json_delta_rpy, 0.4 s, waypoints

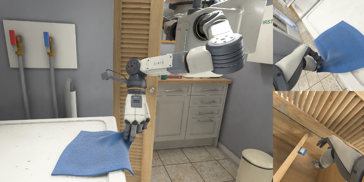R 399 -345 1170, 99 -3 -12, 3 100 -1, 59, tips 15 10 124, 24 84 126, 6 83 125, -10 40 66, -22 39 59. L 393 307 971, 4 -18 -98, -10 -98 17, 0, tips 13 -36 125, 24 -50 126, 6 -52 126, -10 -43 56, -22 -42 51. Camera 471 789 1256, -19 -95 -26, -98 19 4

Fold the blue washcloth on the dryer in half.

{"right": {"position": {"x": 0.2, "y": -0.1, "z": -0.2}, "grip": 0.62, "thumb": {"thumb_x": 0.1, "thumb_y": -0.7, "thumb_z": 0.5}, "index": {"index_x": 0.0, "index_y": -0.1, "index_z": 0.0}, "middle": {"middle_x": 0.0, "middle_y": 0.1, "middle_z": 0.0}, "ring": {"ring_x": 0.0, "ring_y": 0.0, "ring_z": -0.2}, "little": {"little_x": 0.3, "little_y": 0.1, "little_z": -0.5}}, "left": {"position": {"x": 6.0, "y": -4.3, "z": -0.9}, "rotation": {"roll": -0.6, "pitch": -0.1, "yaw": 0.9}, "thumb": {"thumb_x": 2.9, "thumb_y": -15.1, "thumb_z": -4.7}, "index": {"index_x": -2.2, "index_y": 6.3, "index_z": -2.1}, "middle": {"middle_x": -0.5, "middle_y": 6.0, "middle_z": -2.9}, "ring": {"ring_x": -0.2, "ring_y": -0.3, "ring_z": -0.1}, "little": {"little_x": 0.7, "little_y": 0.8, "little_z": 0.6}}}
